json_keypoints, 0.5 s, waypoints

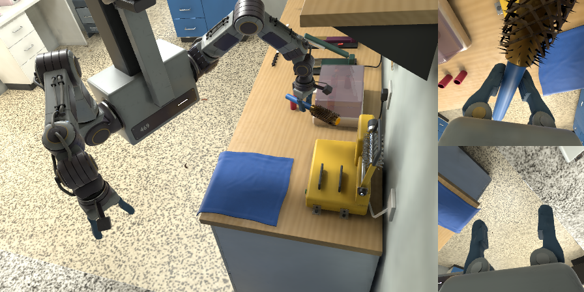R 376 -346 427, 0 0 -100, 0 -100 0, 72. L 316 432 223, 0 3 -100, -5 -100 -3, 14. Base. Camera 949 -380 1044, -62 39 -68, 66 73 -18
{"right": {"points": [376.2, -346.2, 547.4, 376.2, -300.3, 427.3, 376.2, -392.3, 427.4]}, "left": {"points": [316.6, 428.6, 343.3, 315.3, 414.9, 222.8, 317.0, 449.1, 223.8]}, "base": [0.0, 0.0, 0.000]}

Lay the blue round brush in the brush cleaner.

{"right": {"points": [376.9, -346.1, 546.7, 376.9, -300.0, 426.7, 376.9, -392.0, 426.6]}, "left": {"points": [384.5, 387.8, 303.1, 382.3, 385.2, 182.8, 395.2, 400.6, 183.9]}, "base": [-0.1, 0.2, 0.000]}
